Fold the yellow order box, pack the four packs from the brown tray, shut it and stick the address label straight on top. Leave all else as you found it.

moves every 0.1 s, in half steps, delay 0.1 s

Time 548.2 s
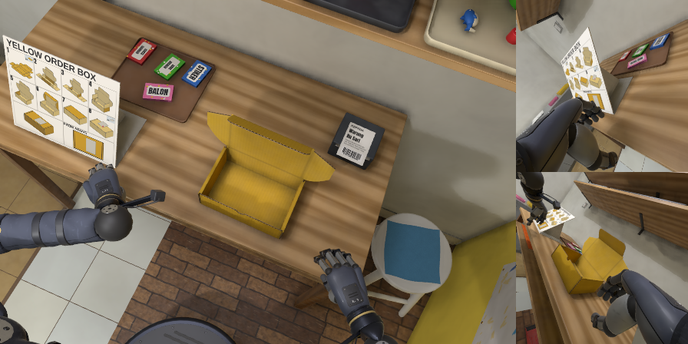C566 R552725292483585550471447580030t515524624i521569625m504570625r488570622l472572609e595667180 L426736343489597521545524414065t515494624i521413625m504413625r487413622l473411609e363700298

hold
R500498500 L500498500
R500490500e501488502 L500492500e498490501
R500478500e501476502 L500480500e498478501
R500468500e501468502 L500470500e500468500
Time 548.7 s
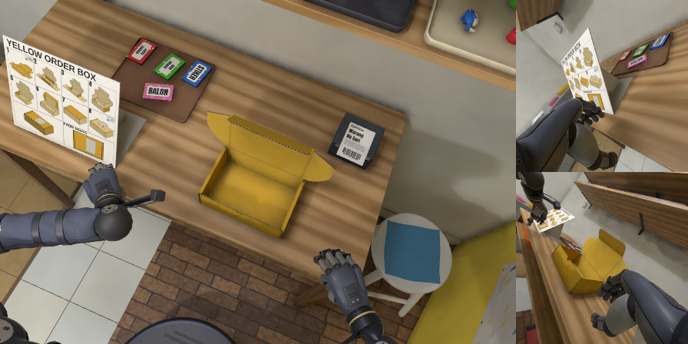C566 R551724292483585550471447580030t515524624i521569625m504570625r488570622l472572609e595666180 L426735343489597521545524414065t515494624i521413625m504413625r487413622l473411609e363699298

R499462498e501460502 L499460498e500460500
R500452500e500454500 L499452498e501456502
R500448500e500452500 L500448500e501456502
R500452500e500454500 L500450500e501456502
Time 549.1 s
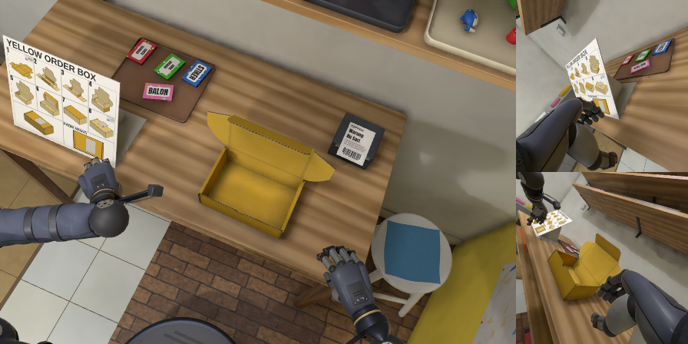C566 R552715292483585550472447580030t515524624i521569625m504570625r488570622l472572609e595657180 L426726342489597521545524414065t515494624i521413625m504413625r487413622l473411609e363691298

R500456500e500458500 L500456500e500458500
R498458501e500460500 L500460500e500458500
R498458501e500458500 L500458500e500458500
R500458500e500458500 L500458500e500458500
